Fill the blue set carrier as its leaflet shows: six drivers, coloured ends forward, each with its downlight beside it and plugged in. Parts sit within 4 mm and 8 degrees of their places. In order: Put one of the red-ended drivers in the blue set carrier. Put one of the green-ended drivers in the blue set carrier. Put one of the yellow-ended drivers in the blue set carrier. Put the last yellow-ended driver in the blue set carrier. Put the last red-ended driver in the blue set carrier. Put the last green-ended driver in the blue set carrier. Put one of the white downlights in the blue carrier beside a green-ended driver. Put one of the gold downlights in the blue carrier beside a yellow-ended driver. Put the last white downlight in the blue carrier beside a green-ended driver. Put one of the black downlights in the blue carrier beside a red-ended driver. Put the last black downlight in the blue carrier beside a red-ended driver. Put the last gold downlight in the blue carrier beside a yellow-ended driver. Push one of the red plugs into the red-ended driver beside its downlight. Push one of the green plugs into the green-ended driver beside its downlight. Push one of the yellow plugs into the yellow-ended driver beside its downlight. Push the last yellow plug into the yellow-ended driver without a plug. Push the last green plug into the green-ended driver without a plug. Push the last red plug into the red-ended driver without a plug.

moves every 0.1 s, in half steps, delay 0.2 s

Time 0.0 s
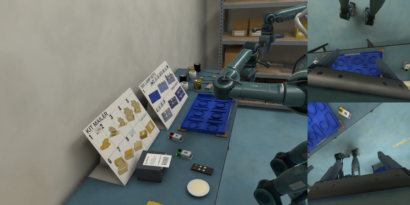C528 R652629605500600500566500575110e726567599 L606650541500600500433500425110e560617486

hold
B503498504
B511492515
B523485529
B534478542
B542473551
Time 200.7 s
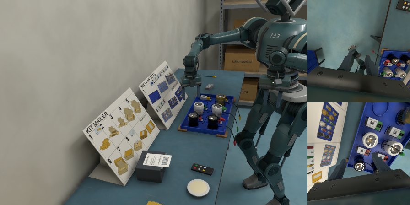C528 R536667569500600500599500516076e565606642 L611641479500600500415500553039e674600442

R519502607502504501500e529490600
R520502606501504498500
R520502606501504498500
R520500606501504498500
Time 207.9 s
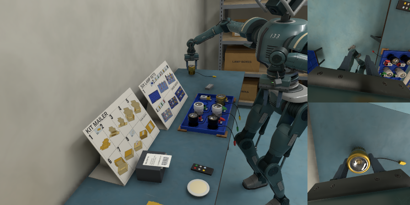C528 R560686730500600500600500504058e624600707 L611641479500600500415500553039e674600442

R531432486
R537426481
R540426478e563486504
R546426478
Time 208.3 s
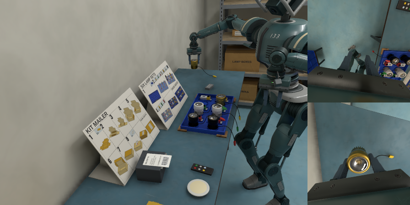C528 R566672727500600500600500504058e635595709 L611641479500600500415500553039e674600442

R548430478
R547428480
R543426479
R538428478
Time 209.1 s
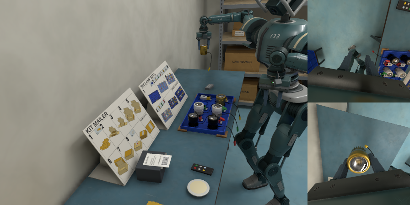C528 R583641717500600500600500504058e657589707 L611641479500600500415500553039e674600442

R493468438501498498500
R486478427
R482486418500498500500e476508505
R481492413
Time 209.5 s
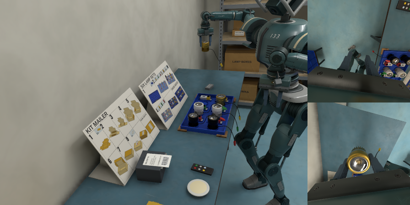C528 R582634704501600501600499505058e656588707 L611641479500600500415500553039e674600442

R482494410498498499500
R480496409498496499500
R478496410
R478496410
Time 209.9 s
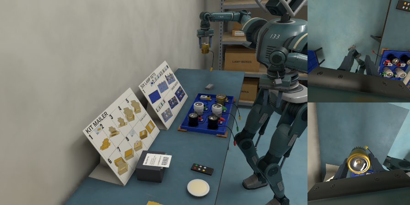C528 R578633685500600500600499507058e649590708 L611641479500600500415500553039e674600442

R480496411500498500500
R482496411
R484498410
R489498414498498501500
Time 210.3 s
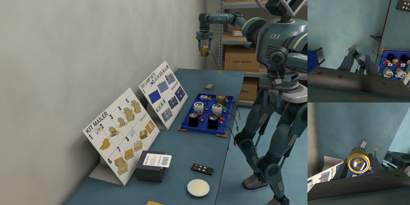C528 R574632666500600501600500508058e634593708 L611641479500600500415500553039e674600442

R493498417
R496498422500498500500
R497500422e424518474
R501502425
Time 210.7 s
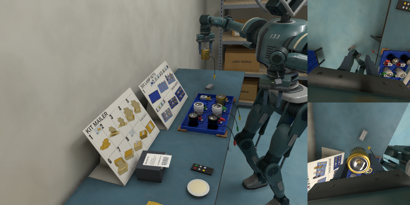C528 R572632648500600501600500509058e617599705 L611641479500600500415500553039e674600442

R504504428e434512470
R508504429
R508500429
R507502431
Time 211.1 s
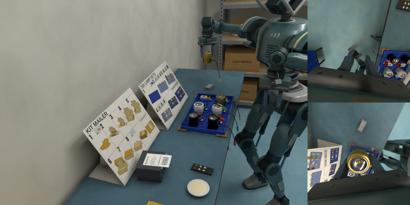C528 R573632635500600501600500509058e605601700 L611641479500600500415500553039e674599442

R507502431e441500458
R507502431e446484455
R508502429e449476452 Le500502500
R507502431e451478453
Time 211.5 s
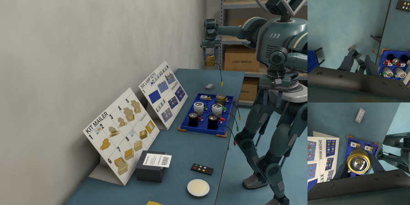C528 R575633618500600501600500509058e588602688 L611641479500600500415500553039e674599442

R507502433e456476450 Le500508500
R505500441
R505502447
R506502458
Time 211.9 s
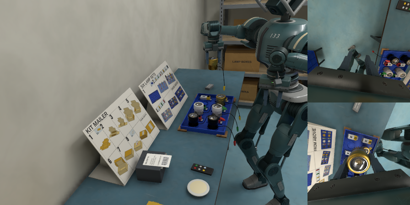C528 R576633606500600501600500509058e581598680 L611641479499600500415500553039e674600442

R503500468
R502500478
R502500486
hold
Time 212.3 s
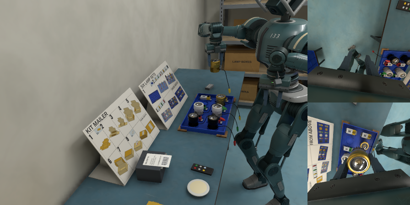C528 R577634597500600501600500509058e575597671 L611641479500600500415500553039e674600442

hold
R500498500
hold
hold
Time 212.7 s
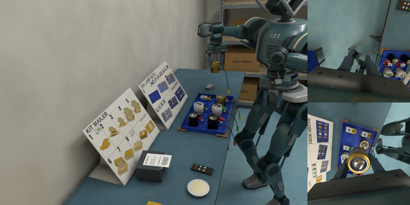C528 R577634596500600501600500509058e574597669 L611641479500600500415500553039e674600442

hold
hold
hold
R500504500
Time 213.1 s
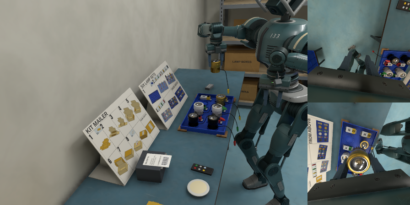C528 R577634596500600501600500509058e574597669 L611641479500600500415500553039e674600442

R498510499
R500518500
R500526500500502500500
R500530500
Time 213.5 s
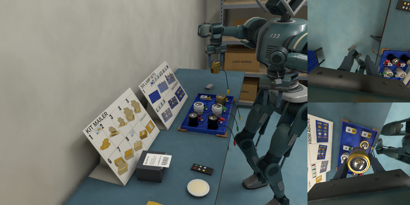C528 R577635596500600501600500509058e574597669 L611641479500600500415500553039e674600442

R498530501500502500500
R498530501
R496528501500502500500
R491524504500502500500
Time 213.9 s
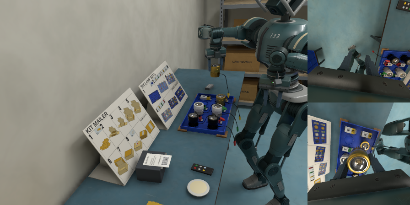C528 R576642596500600501600500508058e574601670 L611641479500600500415500553039e674600442

R484520506e506502514
R481516509
R476512512
R474510511
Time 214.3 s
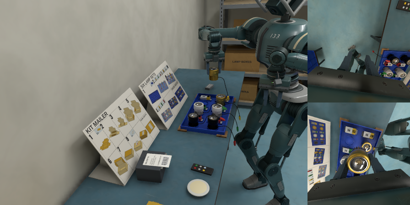C528 R574647597500600501600500507058e575603672 L611641479500600500415500553039e674601442

R474514509
R476516510
R476516512
R476518512
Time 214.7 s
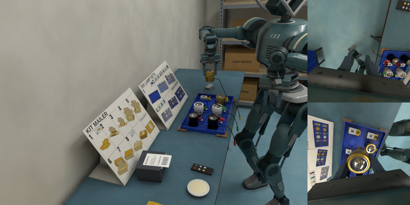C528 R568650599500600501600500507058e577604674 L611641479500600500415500553039e674601442

R476520510
R479520508
R481520507
R481522507
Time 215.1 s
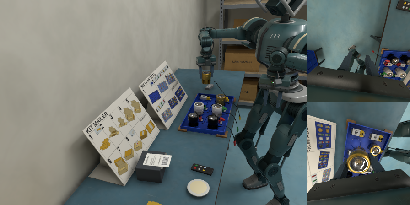C528 R563654602500600501600500507058e578606675 L611641479500600500415500553039e674601442

R483524508
R483524508
R483522508
R483524508
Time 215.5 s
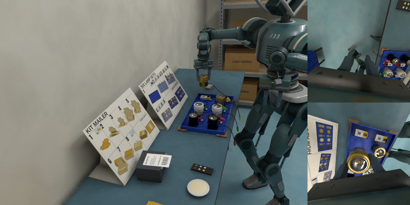C528 R560659603500600501600500507058e578607676 L611641479500600500415500553039e674601442

R486526506
R486526504
R486526504
R489528503
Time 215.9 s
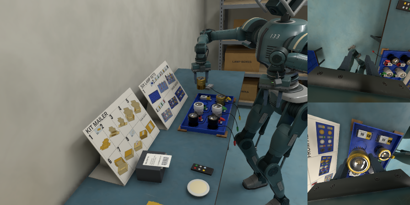C528 R556665605500600501600500507058e579610676 L611641479500600500415500553039e674601442

R491530502
R493530502
R495530503
R497528503
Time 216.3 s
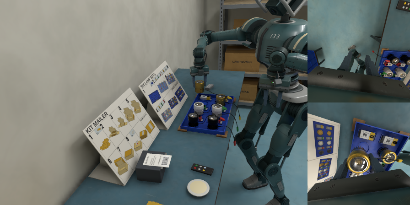C528 R554671605500600501600500507058e579612676 L611641479500600500415500553039e674601442

R500526500
R502524499
R502520499
R502518499
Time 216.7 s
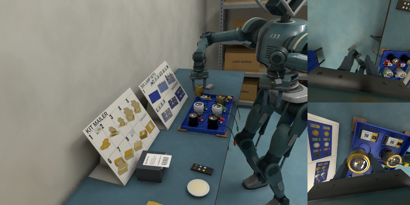C528 R554677605500600501600500507058e580614676 L611641479500600500415500553039e674601442

R504518499
R507518498
R507516496
R509516496
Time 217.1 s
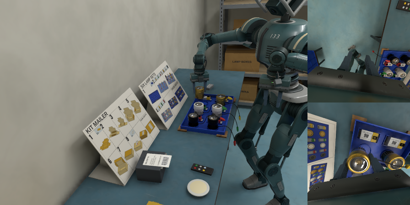C528 R555681605500600501600500507058e580616675 L611641479500600500415500553039e674601442

R512516495
R512514495
R512512495
R512510493
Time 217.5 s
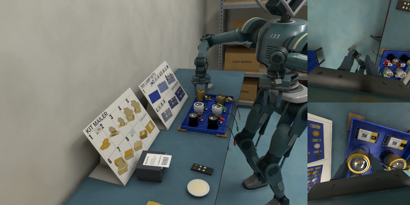C528 R557684604500600501600500507058e580617675 L611641479500600500415500553039e674601442

R514510494
R512508495
R507504498
hold
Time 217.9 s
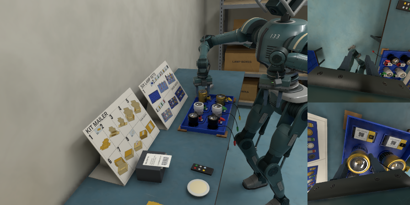C528 R559686603500600501600500507058e580619674 L611641479500600500415500553039e674601442

hold
R500500500
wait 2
R500502500
R500506500
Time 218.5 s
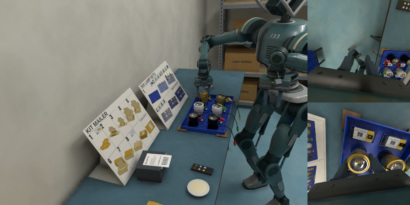C528 R560687603500600501600500507058e580619674 L611641479500600500415500553039e674601442

R500510500
R500512500
R500514500
R500514500
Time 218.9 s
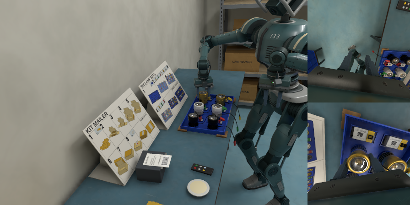C528 R560689603500600501600500507058e580620674 L611641479500600500415500553039e674601442

R500510500
R500506500
hold
hold
